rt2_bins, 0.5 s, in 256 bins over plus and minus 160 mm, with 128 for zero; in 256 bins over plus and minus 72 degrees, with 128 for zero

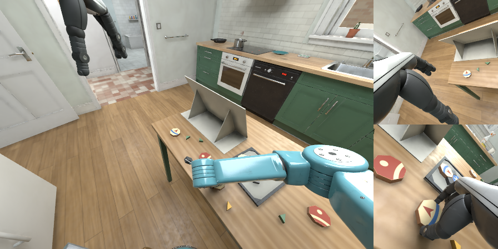R 404 -70 19, 0 0 -100, 65 -76 0, 36, tips 15 11 124, 15 80 125, 6 44 69. L 401 236 468, 0 0 -100, -100 0 0, 96, tips 15 12 123, 21 -106 124, 4 -106 125. Base. Camera 154 16 540, 73 14 -67, 19 -98 0

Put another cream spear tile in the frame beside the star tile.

0 142 104 157 128 128 151 199 128 128 128 128 128 128 128 128 124 128 128 128 128 128 128 0 128 128 128 128 128 128 128 128 128 128 128 128
